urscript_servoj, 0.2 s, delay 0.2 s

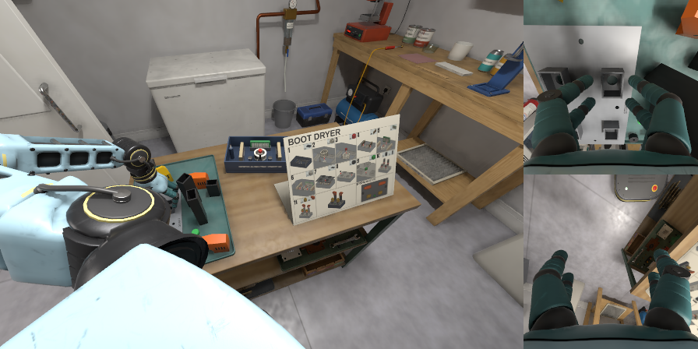R joints -11 132 25 119 -49 79 129, 381 -260 314, 0 0 -100, 0 100 0, 112, tips 19 -66 131, 19 66 131, -19 66 131, -19 -66 131. L joints 62 133 -100 123 -90 53 -42, 155 535 66, 0 0 -100, 86 -50 0, 46, tips 19 31 131, 19 -31 131, -19 -31 131, -19 30 131. Torso joints 705. Base. Head 42 48. Camera 110 54 604, 50 45 -74, 67 -74 0
servoj([-0.1926, 2.2953, 0.4420, 2.0832, -0.8629, 1.3725, 2.2484]) # right
rq_move(0) # right
set_thumb([0.019, -0.066, 0.131]) # right
set_index([0.019, 0.066, 0.131]) # right
set_middle([-0.019, 0.066, 0.131]) # right
set_ring([-0.019, -0.066, 0.131]) # right
servoj([1.0765, 2.3229, -1.7529, 2.1485, -1.5786, 0.9311, -0.7306]) # left
rq_move(151) # left
set_thumb([0.019, 0.031, 0.131]) # left
set_index([0.019, -0.031, 0.131]) # left
set_middle([-0.019, -0.031, 0.131]) # left
set_ring([-0.019, 0.030, 0.131]) # left
set_torso([0.705])
set_base([0.000, 0.000, 0.0000])
set_head([0.7344, 0.8388])

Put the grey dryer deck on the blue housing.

servoj([1.0743, 2.3048, -1.7689, 2.1408, -1.5906, 0.9147, -0.7185]) # left
set_base([0.000, 0.000, -0.0002])
